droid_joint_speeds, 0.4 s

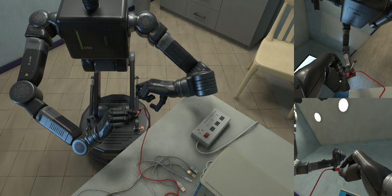R joints 77 7 -93 63 -144 -67 -139, 475 182 195, -16 99 2, -7 -3 100, 0, tips 15 39 124, 17 55 125, 7 44 66, -10 41 59, -21 41 53. L joints 54 48 -13 98 125 -94 -76, 447 219 225, 22 -56 -79, 44 79 -43, 22, tips 17 -21 106, 17 -73 108, 6 -44 74, -10 -40 66, -22 -40 59. Torso joints 181. Camera 942 224 826, -65 1 -76, 1 100 0

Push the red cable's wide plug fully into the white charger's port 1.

[-0.19, -0.09, 0.19, -0.02, 0.20, -0.12, -0.03, 1.00, 0.000, 0.000, 0.000, 0.000, 0.000, 0.000, 0.000, 0.000, 0.000, 0.000, 0.000, 0.000, 0.000, 0.000, 0.000, -0.20, 0.06, 0.22, 0.03, 0.20, 0.35, 0.38, 0.77, 0.000, 0.000, 0.000, 0.000, 0.000, 0.000, 0.000, 0.000, 0.000, 0.000, 0.000, 0.000, 0.000, 0.000, 0.000, 0.000]
